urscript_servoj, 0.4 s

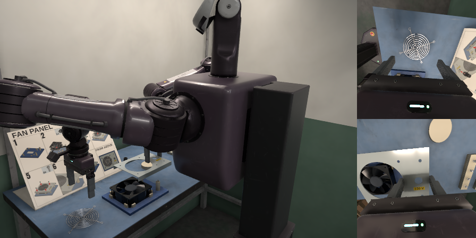R joints 105 33 -115 108 -71 7 -17, 446 -131 117, -1 0 -100, 0 -100 0, 64. L joints 106 49 -115 110 -74 5 60, 449 216 122, 0 0 -100, 100 0 0, 110. Torso joints 733. Base. Camera -313 646 622, 60 -74 -29, -77 -63 3
servoj([1.8368, 0.5839, -2.0052, 1.8856, -1.2338, 0.1253, -0.2974]) # right
rq_move(107) # right
servoj([1.8468, 0.8473, -2.0084, 1.9225, -1.2933, 0.0902, 1.0493]) # left
rq_move(1) # left
set_torso([0.733])
set_base([0.000, 0.000, 0.0000])

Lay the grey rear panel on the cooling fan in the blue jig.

servoj([1.8390, 0.5868, -2.0013, 1.8944, -1.2333, 0.1253, -0.2932]) # right
rq_move(129) # right
servoj([1.8486, 0.8539, -2.0095, 1.9279, -1.2934, 0.0884, 1.0484]) # left
set_base([0.000, 0.000, 0.0005])
